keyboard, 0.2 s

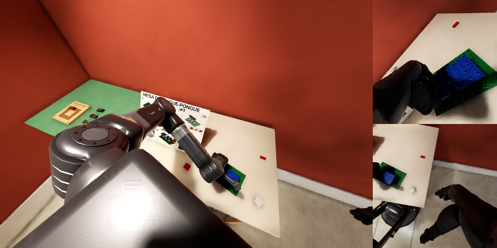R 471 414 -23, -59 77 -25, 46 57 67, 96, tips 15 -12 123, 21 106 124, 4 106 125, -13 107 122, -28 104 102. L 171 665 222, 1 100 0, -62 0 -78, 4, tips 17 -33 105, 18 -61 106, 6 -43 74, -10 -40 66, -21 -39 60. Base. Head 40 52. Camera 722, 0 79 62, 100 0 0

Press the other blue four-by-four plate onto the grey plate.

L> f2 x3 thumb 0 -4 -2 index 0 2 -2 middle 1 0 -3 ring 0 0 -2 little 0 0 -2
